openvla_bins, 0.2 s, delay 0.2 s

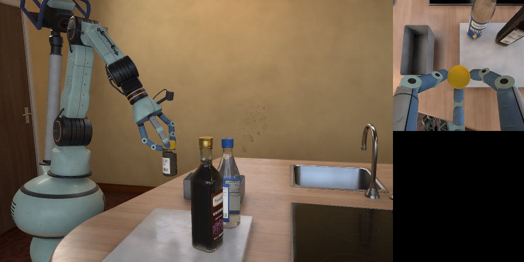R -93 39 992, 50 86 0, -64 38 -67, 35, tips 0 -28 147, 25 15 146, -16 9 145. Camera 1320, -2 -99 -16

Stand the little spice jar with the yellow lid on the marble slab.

136 156 113 129 135 128 36 128 128 128 128 128 128 128 128 128
